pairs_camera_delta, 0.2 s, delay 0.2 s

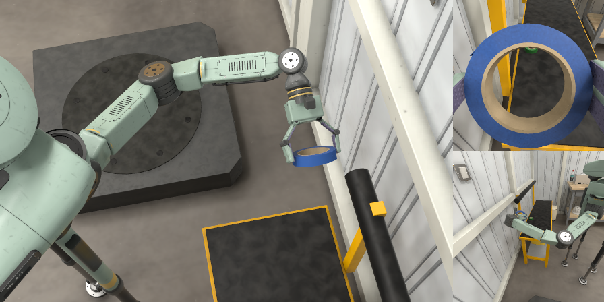R 221 13 1435, 21 97 -8, -98 20 -10, 111. Camera 2206, -5 -46 -89

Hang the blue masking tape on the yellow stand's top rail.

position x=+23 y=-35 z=-53 rotation rx=-17.8 ry=+3.8 rz=-0.8 grip=-11
